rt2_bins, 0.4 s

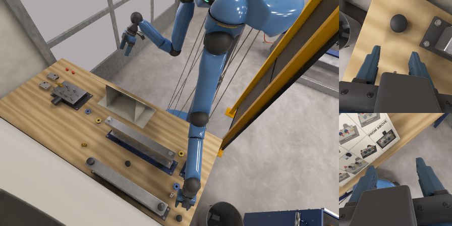R 461 -255 1133, 47 17 -87, 33 -94 0, 70. L 277 733 859, 16 30 -94, 89 -45 0, 52. Base. Camera 447 753 1884, -20 -51 -84, -97 23 9

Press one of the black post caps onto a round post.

0 128 128 128 128 128 128 64 130 133 131 128 128 128 113 128 128 128
